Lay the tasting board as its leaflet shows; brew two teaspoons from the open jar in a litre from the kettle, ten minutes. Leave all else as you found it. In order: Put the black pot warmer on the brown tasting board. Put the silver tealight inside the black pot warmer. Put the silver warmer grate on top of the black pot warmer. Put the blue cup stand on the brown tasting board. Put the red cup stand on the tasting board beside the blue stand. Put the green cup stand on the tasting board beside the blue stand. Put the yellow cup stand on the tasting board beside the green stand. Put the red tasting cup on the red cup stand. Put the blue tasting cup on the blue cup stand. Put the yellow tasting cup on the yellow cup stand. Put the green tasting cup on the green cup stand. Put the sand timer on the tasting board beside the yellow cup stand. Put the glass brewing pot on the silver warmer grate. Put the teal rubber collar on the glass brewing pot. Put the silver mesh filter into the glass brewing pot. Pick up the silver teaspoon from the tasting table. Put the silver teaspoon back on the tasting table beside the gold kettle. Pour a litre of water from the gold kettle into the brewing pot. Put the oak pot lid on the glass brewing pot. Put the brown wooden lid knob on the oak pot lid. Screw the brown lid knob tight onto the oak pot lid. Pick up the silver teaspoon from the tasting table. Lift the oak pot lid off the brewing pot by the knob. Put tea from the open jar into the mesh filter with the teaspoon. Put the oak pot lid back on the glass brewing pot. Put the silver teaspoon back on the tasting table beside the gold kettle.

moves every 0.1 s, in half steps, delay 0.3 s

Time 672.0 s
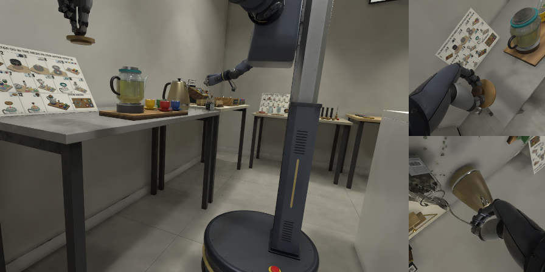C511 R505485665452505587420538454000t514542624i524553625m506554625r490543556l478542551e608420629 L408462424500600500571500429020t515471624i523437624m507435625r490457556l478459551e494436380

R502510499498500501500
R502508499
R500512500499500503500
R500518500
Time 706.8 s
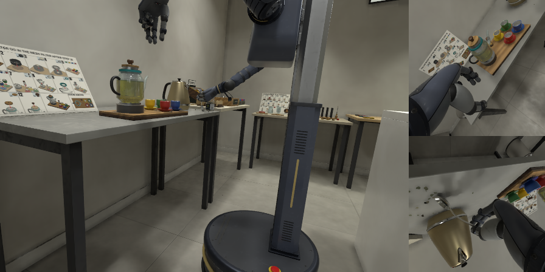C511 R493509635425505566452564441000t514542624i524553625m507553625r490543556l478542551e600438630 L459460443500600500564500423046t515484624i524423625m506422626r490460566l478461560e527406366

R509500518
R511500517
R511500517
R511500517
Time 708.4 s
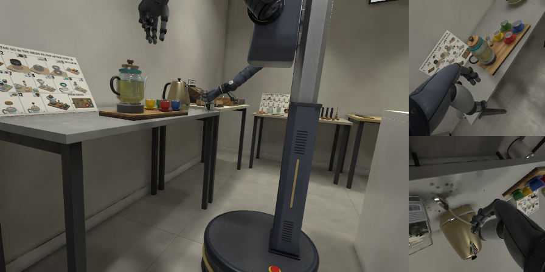C511 R498509645425504566452564441000t514542624i524553625m507553625r490543556l478542551e602434630 L459460443500600500564500423046t515484624i524423625m506422626r490460566l478461560e527406366

R502498503
R504500507t503515494m498494496
R505500511502498499500
R506500513
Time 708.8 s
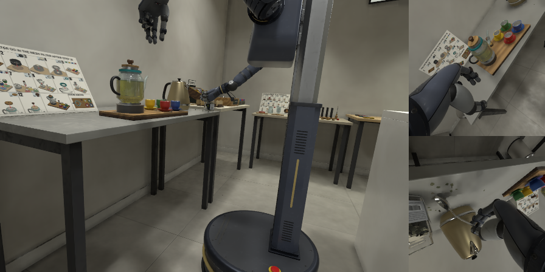C511 R498509645425505566452564440000t514542624i524553625m507553625r490543556l478542551e602433630 L459460443500600500564500423046t515484624i524423625m506422626r490460566l478461560e527406366

R507498512m500495498
R507498512
R505500511
R505500508
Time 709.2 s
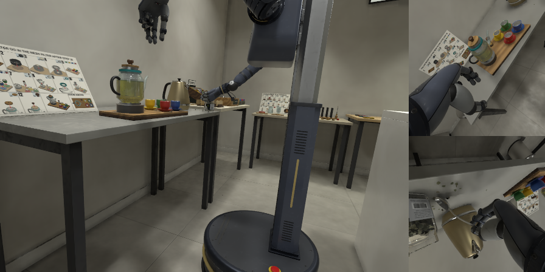C511 R500509648424505565453565440000t515542624i524553625m505554625r490543556l478542551e602432630 L459460443500600500564500423046t515484624i524423625m506422626r490460566l478461560e527406366

R503500505
Rt502515495i497492496m500494497
R500500500
hold
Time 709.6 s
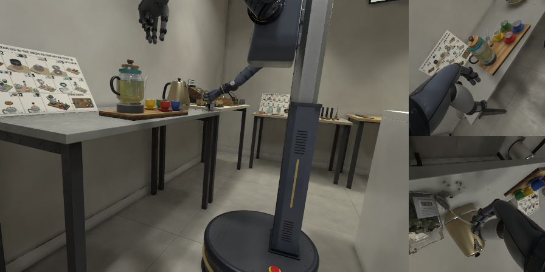C511 R501509650424504565453565441000t515542624i524553625m506554625r490543556l478542551e603431630 L459460443500600500564500423046t515484624i524423625m506422626r490460566l478461560e527406366

hold
hold
hold
hold
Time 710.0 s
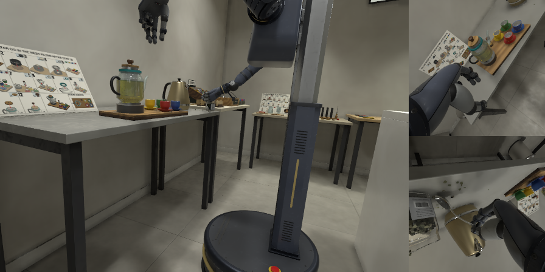C511 R501509650424504565453565440000t514542624i523554625m506554625r490543556l478542551e603431630 L459460443500600500564500423046t515484624i524423625m506422626r490460566l478461560e527406366

hold
R499498498
R497496495
R495490492
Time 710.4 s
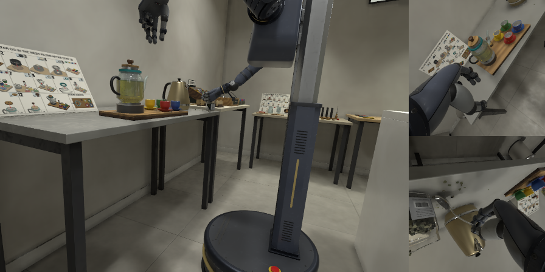C511 R501509650424504565453565440000t514542625i523554625m506554625r490543556l478542551e603431630 L459460443500600500564500423046t515484624i524423625m506422626r490460566l478461560e527406366

R494480487
R494464480
R493450474
R491444468t501514495i499491497m499493497
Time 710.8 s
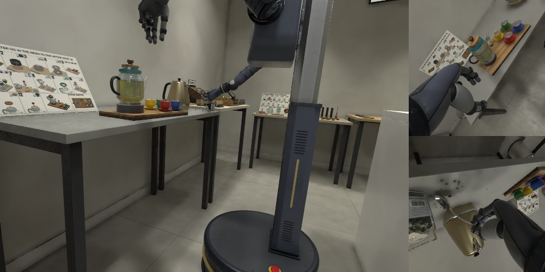C511 R500506648424505565453565440000t514542625i523554625m506554625r490543556l478542551e603430630 L459460443500600500564500423046t515484624i524423625m506422626r490460566l478461560e527406366

R491444463
R492458469
R494474480
R496486490
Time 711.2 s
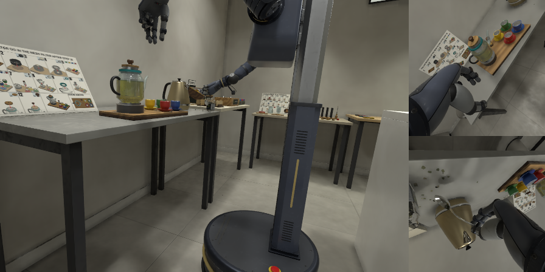C511 R498495641424505565453565440000t514542625i524553625m506554625r490543556l478542551e605423630 L459460443500600500564500423046t515484624i524423625m506422626r490460566l478461560e527406366

hold
R500500500
hold
R500500500
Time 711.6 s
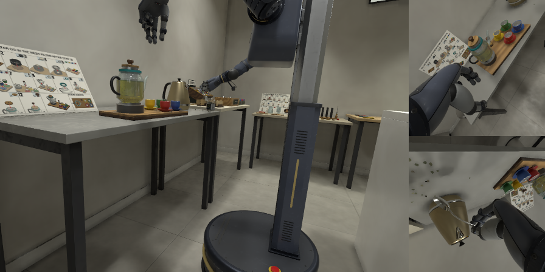C511 R497491638424505565453565441000t514542625i524553625m506554625r490543556l478542551e605421630 L459460443500600500564500423046t515484624i524423625m506422626r490460566l478461560e527406366

R498494504498504504500
R495486508494508506500
R491474513489516509500
R487464517484522512500
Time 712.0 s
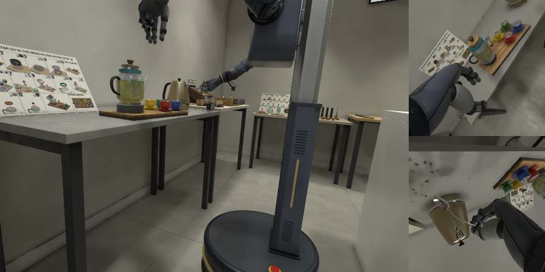C511 R497491638424504565452565441000t514542625i524553625m506554625r490543556l478542551e605421630 L459460443500600500564500423046t515484624i524423625m506422626r490460566l478461560e527406366

R485462521481524514500
R484458524481526514500
R488458522480526513500
R491460520477526512500
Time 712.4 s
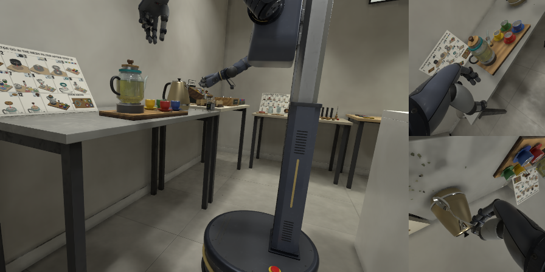C511 R495484643435506576438553442000t514542625i524553625m506554625r490543556l478542551e605421630 L459460443500600500564500423046t515484624i524423625m506422626r490460566l478461560e527406366

R493462516477526512500
R494466513477524512500
R496468512477524512500
R498468508476524510500
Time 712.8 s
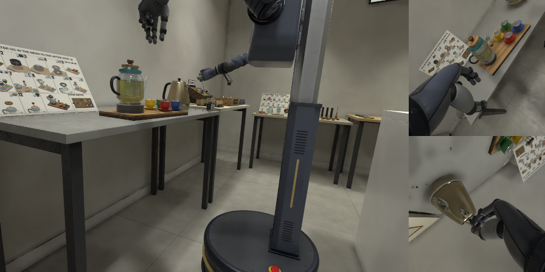C511 R493475647450515586422537449000t514542625i524553625m506554625r490543556l478542551e605420630 L459460443500600500564500423046t515484624i524423625m506422626r490460566l478461560e527406366

R500470504475524509500
R503472501472522508500
R505476497471522506500
R505476492471520506500
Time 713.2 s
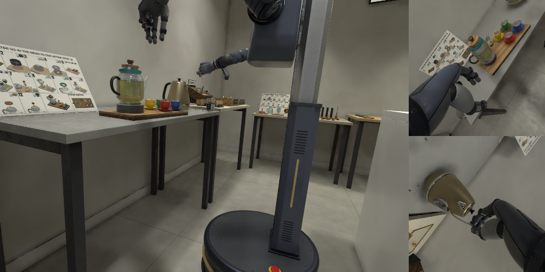C511 R493469650465528589411521459000t514542625i524553625m506554625r490543556l478542551e605420630 L459460443500600500564500423046t515484624i524423625m506422626r490460566l478461560e527406366

R504478488470520505500
R507478484470518505500
R508480479469516503500
R509480473468516501500
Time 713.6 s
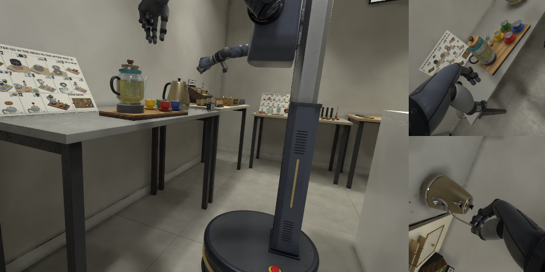C511 R495465648477547585405509470000t514542625i524553625m506554625r490543556l478542551e604420630 L459460443500600500564500423046t515484624i524423625m506422626r490460566l478461560e527406366

R509480466466514498500
R512480462466512498500
R514480455465510496500
R516478450466508495500
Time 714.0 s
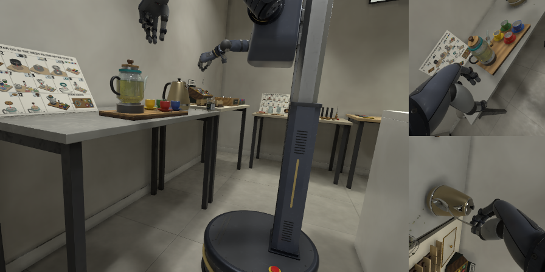C511 R497461641486567573402502480000t514542625i524553625m506554625r490543556l478542551e604419630 L459460443500600500564500423046t515484624i524423625m506422626r490460566l478461560e527406366

R519478443465504494500e498504501
R522476437464502492500e500506500
R526474432466500491500
R530472427465498489500
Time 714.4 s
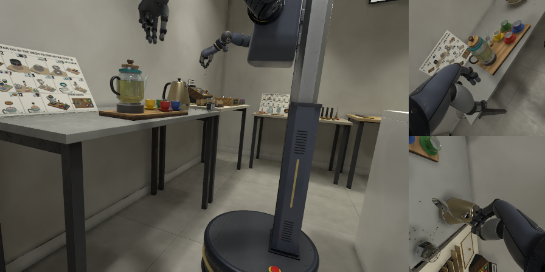C511 R501457630493584554401501486000t514542625i524553625m506554625r490543556l478542551e605419630 L459460443500600500564500423046t515484624i524423625m506422626r490460566l478461560e527406366

R533472429466496488500
R532474438471494488500
R524480452478494488500
R516486469486496492500
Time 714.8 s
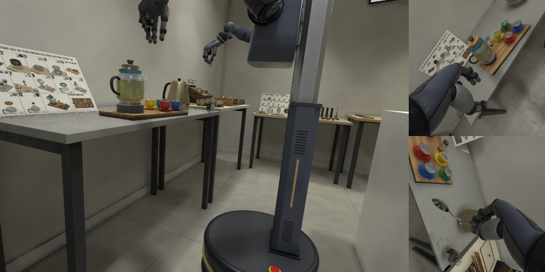C511 R507452615498594533401504484000t514542625i524553625m506554625r490543556l478542551e605419630 L459460443500600500564500423046t515484624i524423625m506422626r490460566l478461560e527407366

R508494486
R502498496497500499500
hold
hold
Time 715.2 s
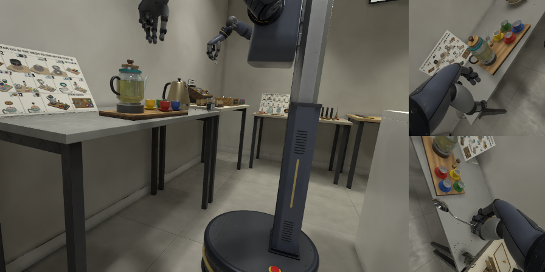C511 R512448605504598520402508480000t514542625i524553625m506554625r490543556l478542551e605419630 L459460443500600500564500423046t515484624i524423625m506422626r490460566l478461560e527407366

hold
B500500497
B500500490
B500500483
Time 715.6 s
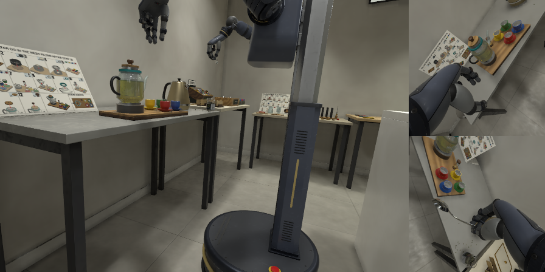C511 R512448605504598519402508480000t514542625i524553625m506554625r490543556l478542551e605419630 L459460443500600500564500423046t515484624i524423625m506422626r490460566l478461560e527407366

B500500476
R501500502 L499500503 B500500470
R501500502 B500500463
B500500458
